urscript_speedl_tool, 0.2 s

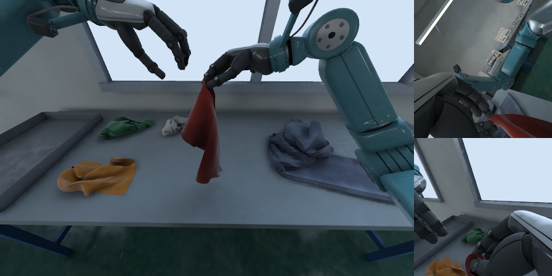R 6 110 326, -78 53 -33, -40 -1 92, 0, tips 16 40 123, 22 54 125, 3 55 125. L -77 72 312, 48 87 9, -84 43 34, 46, tips 15 -17 124, 21 -77 125, 4 -77 125. Base. Head 0 40. Camera 467, 0 64 77, 100 0 0

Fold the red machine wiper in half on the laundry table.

speedl(in_tool([0.018, -0.016, -0.016, 0.21, -0.47, -0.36]), a=5) # right
rq_move(255) # right
set_thumb([0.000, 0.000, 0.000]) # right
set_index([0.000, 0.000, 0.000]) # right
set_middle([0.000, 0.000, 0.000]) # right
speedl(in_tool([0.021, 0.069, -0.041, -0.09, 0.16, -0.30]), a=5) # left
rq_move(131) # left
set_thumb([0.000, 0.000, 0.000]) # left
set_index([0.000, 0.000, 0.000]) # left
set_middle([0.000, 0.000, 0.000]) # left
set_base([0.000, 0.000, 0.00])
set_head([0.00, 0.00])
